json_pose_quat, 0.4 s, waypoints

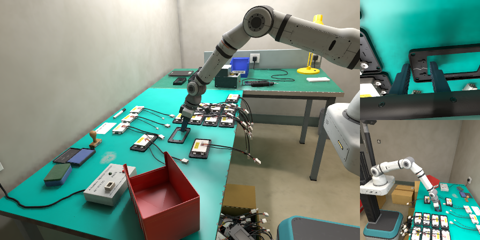R 753 -153 15, 34 0 -94, 0 100 0, 33. Camera 430 800 541, 30 -85 -43, -95 -30 -8
{"arm": {"position": [0.753, -0.153, 0.015], "rotation": [0.173, -0.001, 0.985, 0.000], "gripper": 0.033}}

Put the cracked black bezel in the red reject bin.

{"arm": {"position": [0.753, -0.155, 0.012], "rotation": [0.171, -0.001, 0.985, -0.001], "gripper": 0.014}}
